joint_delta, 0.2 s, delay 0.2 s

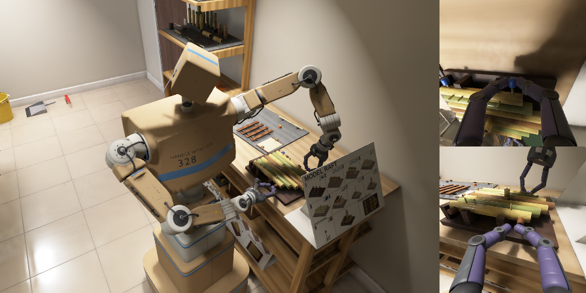R joints 53 -8 -97 73 -9 6 140, 244 276 54, -14 96 -24, 99 14 0, 3, tips 0 -10 146, 0 10 147. L joints -39 135 -8 101 -36 34 -59, 274 510 58, -22 -9 -97, 97 -9 -21, 9, tips 0 13 146, 0 -13 147. Torso joints 457. Base. Camera 864 -504 1010, -63 49 -60, 62 79 1

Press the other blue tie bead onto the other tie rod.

R499500499498501501499499i500500500 L500484533511460481500491t500495498i500508497 T501 B500500500
